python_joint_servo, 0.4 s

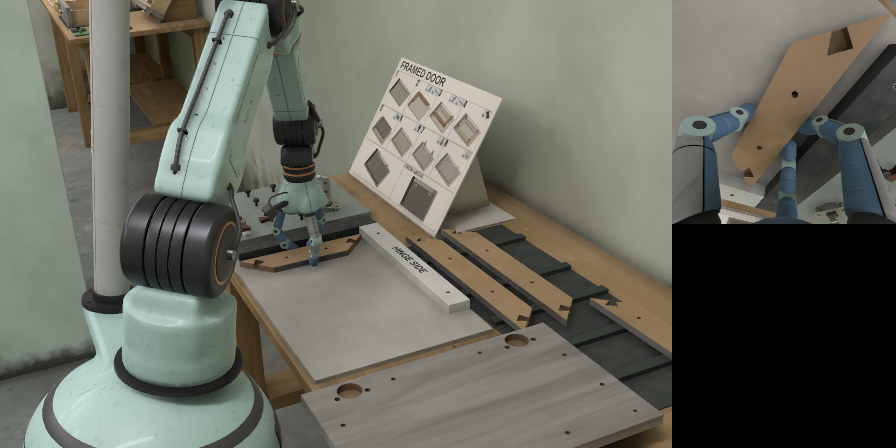R joints -53 36 103 -12 36 -27, 279 402 6, 0 0 -100, 1 100 0, 46, tips 0 -43 147, 15 18 143, -18 18 143. Torso joints 255. Base. Camera -208 -932 699, 35 84 -41, 91 -41 -5
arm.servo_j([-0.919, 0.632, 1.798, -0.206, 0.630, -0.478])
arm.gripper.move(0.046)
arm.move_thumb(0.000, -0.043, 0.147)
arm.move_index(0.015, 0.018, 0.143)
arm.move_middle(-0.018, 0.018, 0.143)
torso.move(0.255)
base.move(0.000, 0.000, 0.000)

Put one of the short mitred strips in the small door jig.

arm.servo_j([-0.918, 0.632, 1.799, -0.205, 0.628, -0.479])
arm.gripper.move(0.063)
arm.move_thumb(0.000, -0.054, 0.146)
arm.move_index(0.031, 0.024, 0.144)
arm.move_middle(-0.032, 0.024, 0.144)
